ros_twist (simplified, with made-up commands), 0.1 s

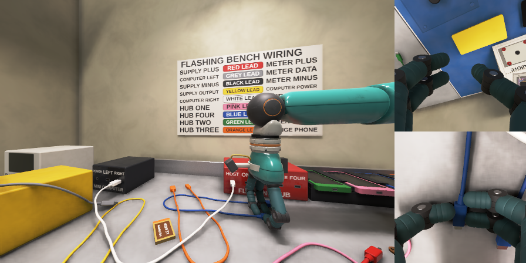R 375 -286 -1, 0 0 -100, 91 -42 0, 8, tips 0 -14 128, 12 11 130, -12 11 130. L 336 436 234, 19 9 -98, -44 90 0, 24, tips 0 21 146, 12 -20 147, -12 -20 147. Base. Head -25 0. Camera 180 -38 187, 91 -42 0, -42 -91 0

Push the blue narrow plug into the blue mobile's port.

right_twist: {linear: {x: 0.000, y: 0.000, z: 0.000}, angular: {x: 0.00, y: 0.00, z: 0.00}}
right_gripper: {position: 0.000}
right_thumb: {thumb_x: 0.000, thumb_y: 0.000, thumb_z: 0.000}
right_index: {index_x: 0.000, index_y: -0.026, index_z: 0.001}
right_middle: {middle_x: 0.000, middle_y: -0.026, middle_z: 0.001}
left_twist: {linear: {x: 0.000, y: 0.000, z: 0.000}, angular: {x: 0.00, y: 0.00, z: 0.00}}
left_gripper: {position: 0.024}
left_thumb: {thumb_x: 0.000, thumb_y: 0.000, thumb_z: 0.000}
left_index: {index_x: 0.000, index_y: 0.000, index_z: 0.000}
left_middle: {middle_x: 0.000, middle_y: 0.000, middle_z: 0.000}
cmd_vel: {linear: {x: 0.000, y: 0.000}, angular: {z: 0.00}}
head: {pan: 0.00, tilt: 0.00}
